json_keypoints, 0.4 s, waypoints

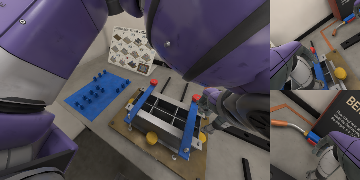R 604 -372 55, -1 0 -100, 100 1 -1, 47, tips 15 16 125, 24 78 126, 6 78 126, -10 40 66. L 386 -67 184, 0 1 -100, -100 -5 0, 46, tips 16 -16 125, 24 -77 126, 6 -77 126, -10 -40 66. Base. Camera 172 43 437, 60 36 -71, 52 -85 0
{"right": {"points": [604.4, -371.5, 175.4, 570.3, -372.0, 55.6, 637.1, -371.5, 55.2], "thumb": [15.2, 15.9, 124.8], "index": [23.7, 77.5, 125.7], "middle": [6.4, 77.9, 125.8], "ring": [-9.8, 40.3, 66.1]}, "left": {"points": [385.7, -67.9, 304.0, 352.9, -68.6, 184.0, 418.9, -65.4, 184.1], "thumb": [15.5, -16.4, 124.8], "index": [24.2, -77.4, 125.7], "middle": [6.3, -77.4, 125.8], "ring": [-9.9, -40.3, 66.2]}, "base": [0.0, 0.0, 0.000]}

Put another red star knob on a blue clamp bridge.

{"right": {"points": [604.2, -371.9, 175.7, 570.0, -372.3, 55.9, 637.1, -371.8, 55.5], "thumb": [15.4, 16.0, 124.8], "index": [23.5, 78.3, 125.6], "middle": [6.3, 78.0, 125.7], "ring": [-9.8, 40.3, 66.2]}, "left": {"points": [385.5, -68.8, 304.3, 352.8, -69.4, 184.2, 418.7, -66.2, 184.4], "thumb": [15.5, -16.6, 124.8], "index": [24.1, -76.7, 125.7], "middle": [6.2, -77.5, 125.8]}, "base": [-17.3, -48.3, 0.030]}
